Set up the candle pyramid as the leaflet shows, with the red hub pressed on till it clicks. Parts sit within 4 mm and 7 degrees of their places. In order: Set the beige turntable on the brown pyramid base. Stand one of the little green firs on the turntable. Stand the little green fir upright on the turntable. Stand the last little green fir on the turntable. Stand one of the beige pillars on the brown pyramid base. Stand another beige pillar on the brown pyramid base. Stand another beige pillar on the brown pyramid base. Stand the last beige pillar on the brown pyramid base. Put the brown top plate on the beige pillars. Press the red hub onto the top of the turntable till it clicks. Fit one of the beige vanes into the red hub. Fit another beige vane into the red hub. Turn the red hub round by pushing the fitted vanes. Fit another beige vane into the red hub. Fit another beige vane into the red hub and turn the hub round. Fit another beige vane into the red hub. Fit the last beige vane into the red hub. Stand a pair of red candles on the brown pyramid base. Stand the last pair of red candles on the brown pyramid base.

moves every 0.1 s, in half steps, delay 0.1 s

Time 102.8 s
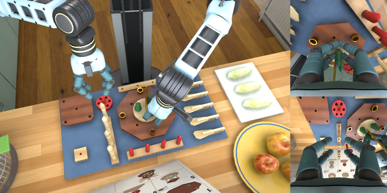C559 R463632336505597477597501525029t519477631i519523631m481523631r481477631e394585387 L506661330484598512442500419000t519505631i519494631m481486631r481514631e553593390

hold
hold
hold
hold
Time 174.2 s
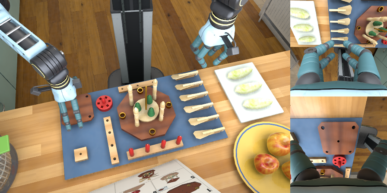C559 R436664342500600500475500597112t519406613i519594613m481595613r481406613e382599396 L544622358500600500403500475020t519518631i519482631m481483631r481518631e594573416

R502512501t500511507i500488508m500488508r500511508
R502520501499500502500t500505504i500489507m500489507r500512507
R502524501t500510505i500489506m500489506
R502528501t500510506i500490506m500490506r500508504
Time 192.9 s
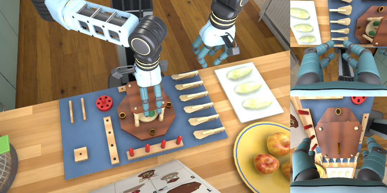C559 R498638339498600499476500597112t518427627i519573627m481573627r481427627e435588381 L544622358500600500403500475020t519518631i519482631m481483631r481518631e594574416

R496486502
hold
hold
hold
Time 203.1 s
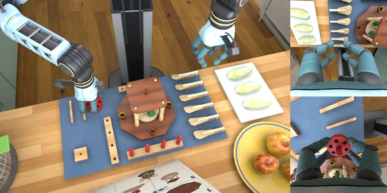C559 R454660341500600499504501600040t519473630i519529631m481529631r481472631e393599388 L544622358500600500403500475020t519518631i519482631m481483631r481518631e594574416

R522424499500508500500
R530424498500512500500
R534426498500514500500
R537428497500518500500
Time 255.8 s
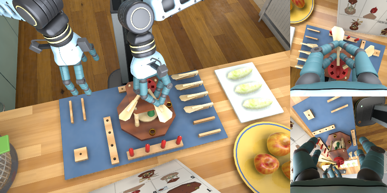C559 R457620342517598498507501600099t519442631i519558631m481558631r481442631e390587389 L505626326523587457413499451000t519506630i519494631m481489630r481509630e556571393

Lt500509501i500490500m500496501r500506501
Lm500495501r500506501
Li500494501
Lt500502500m500498500r500502500
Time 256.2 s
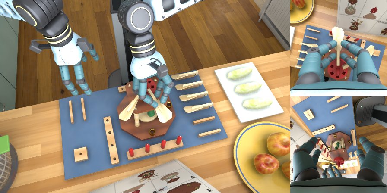C559 R457620342517598498507501600099t519442631i519558631m481558631r481442631e390587389 L505626326523587457413499451010t519514631i519487630m481486631r481513631e556571393

hold
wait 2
L501500503500502500500
hold
L501500503500506500500
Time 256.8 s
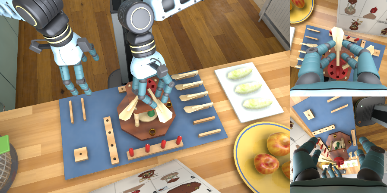C559 R457620342517598498507501600099t519442631i519558631m481558631r481442631e390587389 L505626326523587457412499452014t519515631i519485631m481484631r481515631e556571393

L499500502500508500500
L497498501499512502500
L496498500499516502500
L493498500500522500500
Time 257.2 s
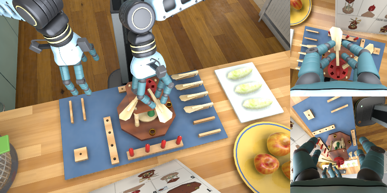C559 R457620342517598498507501600099t519442631i519558631m481558631r481442631e390587389 L504627326520587456410499457014t519515631i519485631m481484631r481515631e556571394

L491500499500526500500
L490500501500528500500
L490500501500528500500
L490498501500528500500
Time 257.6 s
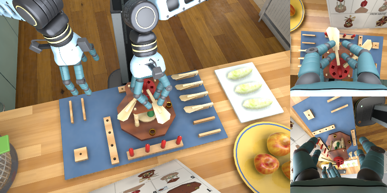C559 R457620342517598498507501600099t519442631i519558631m481558631r481442631e390587389 L502627325513587453404499471014t519515631i519485631m481484631r481515631e558571394

L488498500499530502500
L488498500499530502500
L488498500500530500500
L489498503500530500500
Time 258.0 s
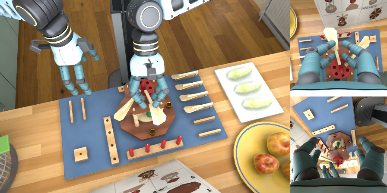C559 R457620342517598498507501600099t519442631i519558631m481558631r481442631e390587389 L500627325504587452401499489014t519515631i519485631m481484631r481515631e561572394

L488498504500530500500
L488500504499530502500
L488500504499530502500
L490500505500528500500
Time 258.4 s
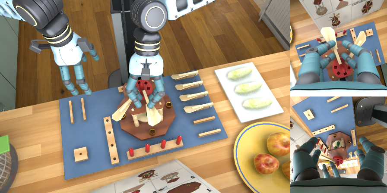C559 R457620342517598498507501600099t519442631i519558631m481558631r481442631e390587389 L497627325496587451400499507014t519515631i519485631m481484631r481515631e563573395

L490500505500528500500m500501500
L489500507500528500500
L487500506499530502500
L489498507500530500500
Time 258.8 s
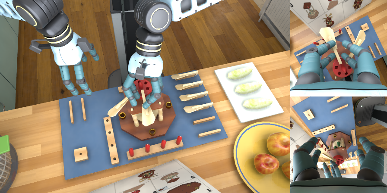C559 R457620342517598498507501600099t519442631i519558631m481558631r481442631e390587389 L495627326487587453403499524014t519515631i519485631m481484631r481515631e565574395

L489498507500530500500
L489498507500528500500
L489498507499528502500
L490498508499528502500
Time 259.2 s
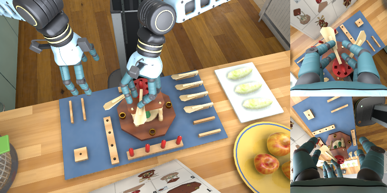C559 R457620342517598498507501600099t519442631i519558631m481558631r481442631e390587389 L493627327479587456409499541014t519515631i519485631m481484631r481515631e566576395

L490500508500528500500
L489500510500530500500
L489500510500530500500
L491500511500530500500
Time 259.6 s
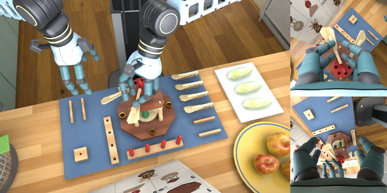C559 R457620342517598498507501600099t519442631i519558631m481558631r481442631e390587389 L490627328472587460418499557014t519515631i519485631m481485631r481515631e567577395

L493500512500528500500
L493498512500528500500
L491498511502528501500
L491498511500530500500
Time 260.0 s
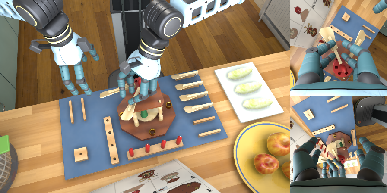C559 R457620342517598498507501600099t519442631i519558631m481558631r481442631e390587389 L489627329465587466429499570014t519515631i519485631m481485631r481515631e568579395

L493500512499530502500
L493498512499530502500
L494500513500528500500e497506498
L494498513500528500500
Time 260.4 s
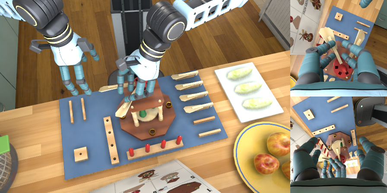C559 R457620342517598498507501600099t519442631i519558631m481558631r481442631e390587389 L487627331459587473443499582014t519515631i519485631m481485631r481515631e568581395

L496500514500528500500
L496500514500528500500
L496500514500528500500
L497500517500530500500
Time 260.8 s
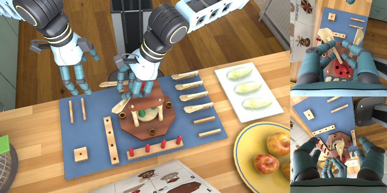C559 R457620342517598498507501600099t519442631i519558631m481558631r481442631e390586389 L486627333456587480458499591014t519515631i519485631m481484631r481515631e568582395

L497500517500530500500
L497500517500530500500
L498500515500528500500
L499500516500528500500r500500501
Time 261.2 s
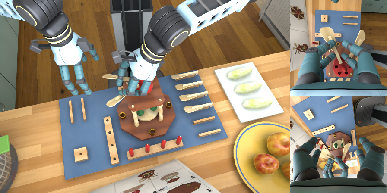C559 R457620342517598498507501600099t519442631i519558631m481558631r481442631e390586389 L485627335453587489475499597014t519515631i519485631m481485631r481515631e567584394

L499498516500528500500
L499498516500528500500
L499500513500528500500
L499500513502524501500
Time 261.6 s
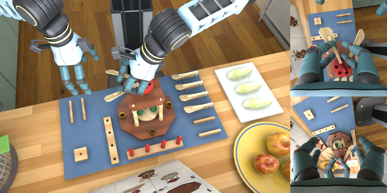C559 R457620342517598498507501600099t519442631i519558631m481558631r481442631e390586389 L485627338452587497492499600014t519515631i519485631m481485631r481515631e566585394

L500500512500520500500r500501500
L501500510500516500500
L502500508500512500500
L500500507500508500500
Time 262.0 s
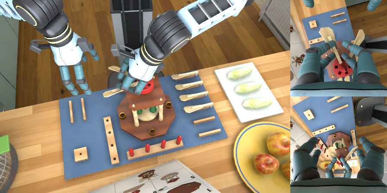C559 R457620342517598498507501600099t519442631i519558631m481558631r481442631e390586389 L485627339452587503504499600014t519515631i519485631m481485631r481515631e564586393

L501500506500506500500
hold
Lr500501500
hold
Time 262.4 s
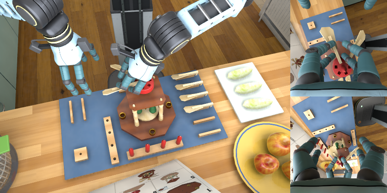C559 R457620342517598498507501600099t519442631i519558631m481558631r481442631e390586389 L485627340452587505508498600014t519515631i519485631m481485631r481515631e563586393

hold
Lr500501500
hold
L501498503
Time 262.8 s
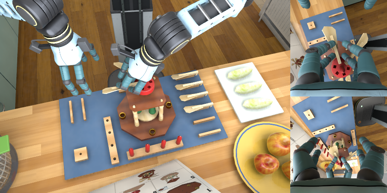C559 R457620342517598498507501600099t519442631i519558631m481558631r481442631e390586389 L485627340452587505508498600014t519515631i519485631m481485631r481516631e563587393

Lr500499500
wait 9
L502498501
hold
L502496501
L500494500
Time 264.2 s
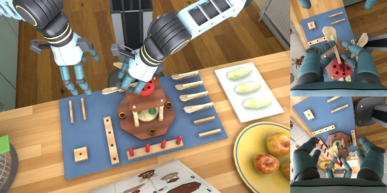C559 R457620342517598498507501600099t519442631i519558631m481558631r481442631e390586389 L485627340452587505508499600014t519515631i519485631m481485631r481515631e563586393

L501490498
L503484499
L502474501
L501466503
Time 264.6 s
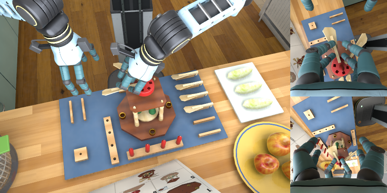C559 R457620342517598498507501600099t519442631i519558631m481558631r481442631e390586389 L485625339452587505508499600014t519515631i519485631m481485631r481515631e562586393

L499460502
L501460503
L501466503
L501476503
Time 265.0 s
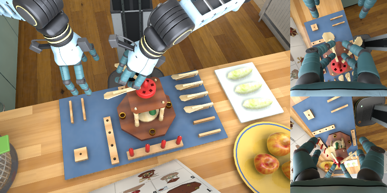C559 R457620342517598498507501600099t519442631i519558631m481558631r481442631e390586389 L485618339452587505508499600014t519515631i519485631m481485631r481515631e562583392

L501486503
L501492503
hold
hold
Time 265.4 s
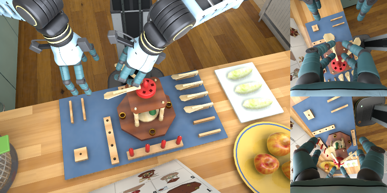C559 R457620342517598498507501600099t519442631i519558631m481558631r481442631e390586389 L485616339452587505508499600014t519515631i519485631m481485631r481515631e561582392

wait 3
L507500504
L514500504500498500500r500501500
L526500504500496500500
L537498505500494500500t500501500i500499500m500499500
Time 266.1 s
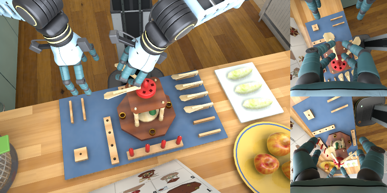C559 R457620342517598498507501600099t519442631i519558631m481558631r481442631e390586389 L486616339452587505507499600014t519515631i519485631m481485631r481515631e562582393

L555500506498492499500
L569500510498490499500r500501500
L581498511498490499500i500499500e560498528
L589496513500488500500t500501500i500499500m500499500r500501500
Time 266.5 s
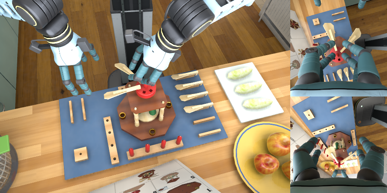C559 R457620342517598498507501600099t519442631i519558631m481558631r481442631e390586389 L495616340452588501502500600016t519516631i519484631m481484631r481516631e569582395

L592494511501488498500
L594494512501488498500i500499500m500499500r500501500
L593498514501488498500i500499500m500499500
L590502514501488498500t500501500i500499500r500501500
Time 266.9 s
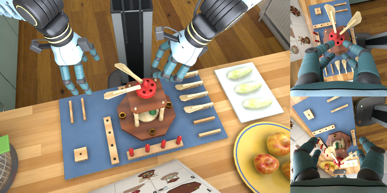C559 R457620342517598498507501600099t519442631i519558631m481558631r481442631e390587389 L512615341452588497494500600018t519517631i519483631m481483631r481517631e581582402

L586512514501488498500
L581522511499490497500
L574536511499490497500
L567546509499490497500
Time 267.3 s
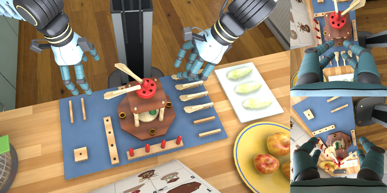C559 R457620342517598498507501600099t519442631i519558631m481558631r481442631e390587389 L527618343453588494487500599019t519518631i519483631m481483631r481518631e590584410

L557558507501490498500e527516531
L552568504501492498500
L549574505501492498500
L548576506498492499500
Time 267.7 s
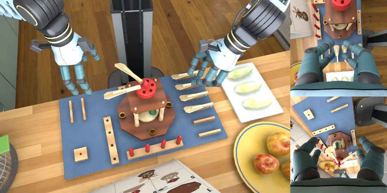C559 R457620342517598498507501600099t519442631i519558631m481558631r481442631e391587389 L537629344454588491482500598019t519518631i519482631m481483631r481518631e596587416

L544576509498492499500
L541576509498492499500
L535574508
L527572505501496498500
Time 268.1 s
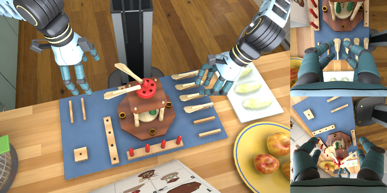C559 R457620342517599498507501600099t519442631i519558631m481558631r481442631e391587389 L545642344455588489477501597019t519518631i519482631m481483631r481518631e599592421

L519568503501496498500
L512566503
L503558502498498499500
L499552502
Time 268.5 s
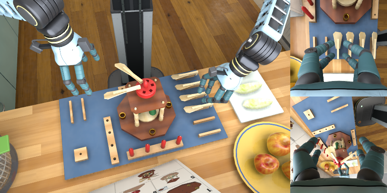C559 R457620342517599498507501600099t519442631i519558631m481558631r481442631e391587389 L549655345456589489475500597019t519518631i519482631m481483631r481518631e600596422

L497542501
L497534501
L499524502
L499514502
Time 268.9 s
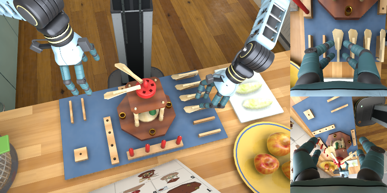C559 R457620342517599498507501600099t519442631i519558631m481558631r481442631e391587389 L548662344456589488475501597019t519518631i519482631m481483631r481518631e599599421

L498508503
L498506503
hold
hold
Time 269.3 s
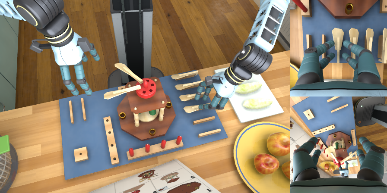C559 R457620342517599498507501600099t519442631i519558631m481558631r481442631e391587389 L548664344456589488475501597019t519518631i519482631m481483631r481518631e599600421

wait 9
L497500501
L497502501
L497506501
L497508501t500499500i500502500m500501500r500498500
L499510502t500495499i500507498m500506498r500493498e495498492
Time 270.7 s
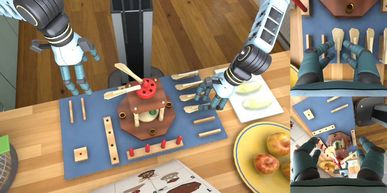C559 R457620342517599498507501600099t519442631i519558631m481558631r481442631e391587389 L548665344456589488475501597019t519518631i519482631m481483631r481518631e599600421

L499512502t500499500i500501500m500501500r500499500
L500512500t500496498i500505498m500505498r500494498
L501512503t500500501i500498501m500499501r500502501
hold
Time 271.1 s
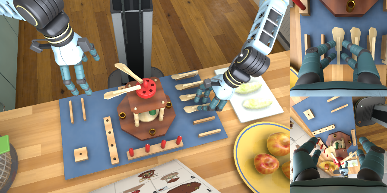C559 R457620342517599498507501600099t519442631i519558631m481558631r481442631e391587389 L548667344456589488475501597013t519515631i519486630m481485630r481514631e598600420

Lt500501501i500498501
L499500502r500501500
Lt500494500i500505500m500505500r500495500
hold
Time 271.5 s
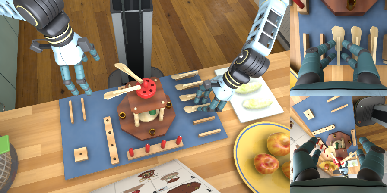C559 R457620342517599498507501600099t519442631i519558631m481558631r481442631e391587389 L548668344456589488475501597014t519515631i519485631m481485631r481515631e598600420

Lm500505500r500495500
Lt500494500i500505500m500505500r500495500
Lt500494500i500505500m500502500r500499500
Li500505500m500500499
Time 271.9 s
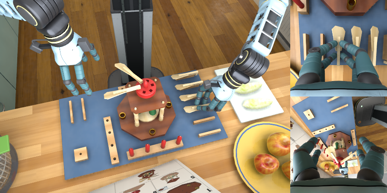C559 R457620342517599498507501600099t519442631i519558631m481558631r481442631e391587389 L548668344456589488475501597001t519508632i519490631m481489631r481511632e598600420

Lt500499499i500503500m500502499r500498499
Lt500496497i500505497m500507497r500492497
Lt500493496i500510495m500512496r500487495
Lt500492496i500512494m500514494r500486494
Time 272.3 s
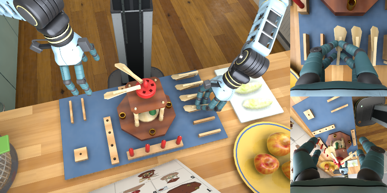C559 R457620342517599498507501600099t519442631i519558631m481558631r481442631e391587389 L548668344456589488475501597000t519505631i519492631m481490631r481510631e598600420

Lr500486494
Lt500493497
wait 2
L498496503
L498492503
L498486503
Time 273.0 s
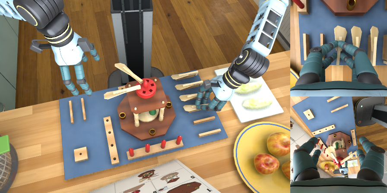C559 R457620342517599498507501600099t519442631i519558631m481558631r481442631e391587389 L548668344456589488475501597000t519504630i519493631m481490631r481510631e598600420

L498480503500498500500
L498470503500494500500
L500456504500488500500
L501442503500484500500
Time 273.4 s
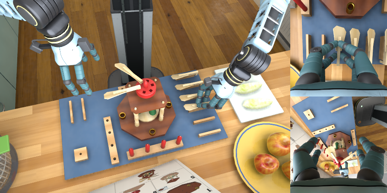C559 R457620342517599498507501600099t519442631i519558631m481558631r481442631e391587389 L548664344456589487473501596000t519504630i519493631m481490631r481510631e599599421

L501430503502480501500
L501422503502474501500
L501416503502470501500
L501412503500468500500
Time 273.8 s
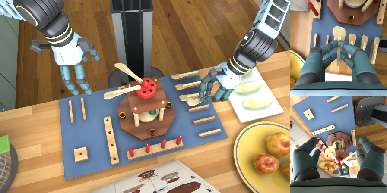C559 R457620342517599498507501600099t519442631i519558631m481558631r481442631e391587389 L549652344458589481460500592000t519504630i519493631m481490631r481510631e601595424

L501412503500470500500
L494414501502470501500
L488416500502470501500
L480418494502472501500e493468489
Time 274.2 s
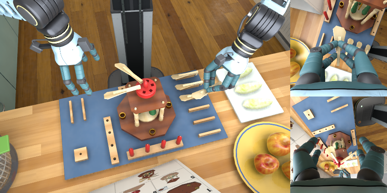C559 R457620342517599498507501600099t519442631i519558631m481558631r481442631e391587389 L549637344462589474443500582000t519504630i519493631m481490631r481510631e603591427

L472420492502472501500
L466424490500474500500
L458430488500474500500
L450440485500474500500
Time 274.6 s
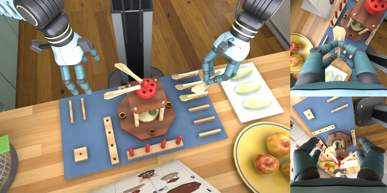C559 R457620342517599498507501600099t519442631i519558631m481558631r481442631e390586389 L544623342467589468430499571000t519504630i519493631m481490631r481510631e602586425

L441452482502474501500
L435466480502474501500
L428476479500472500500
L425486477500472500500
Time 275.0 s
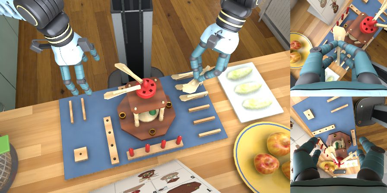C559 R457620342517599498507501600099t519442631i519558631m481558631r481442631e390586389 L534615339472589465419498559000t519504630i519493631m481490631r481510631e597582418

L422492477500472500500
L421498476500472500500
L421500476500472500500e438478449
L419500475498472499500
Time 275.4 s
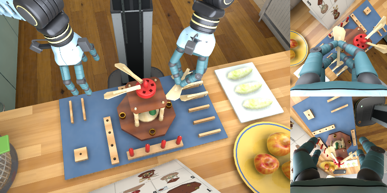C559 R457620342517599498507501600099t519442631i519558631m481558631r481442631e390586389 L520614334479590461410498544000t519504630i519493631m481490631r481510631e588579408

L420500473498472499500
L422502474499472502500
L425504477499474502500
L432506481499476502500
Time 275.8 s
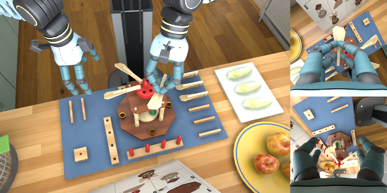C559 R457620342517599498507501600099t519442631i519558631m481558631r481442631e390586389 L506615329486590458404498528000t519504630i519493631m481490631r481510631e576575400

L441508484498480499500
L455512488498484499500
L468516494499488502500
L483520497499492502500
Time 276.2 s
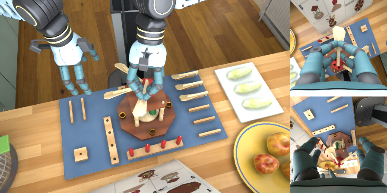C559 R457620342517598498507501600099t519442631i519558631m481558631r481442631e390586389 L496617325492590457401499516000t519504630i519493631m481490631r481510631e564574395

L494522499
L499520502
L501518503
L501514503
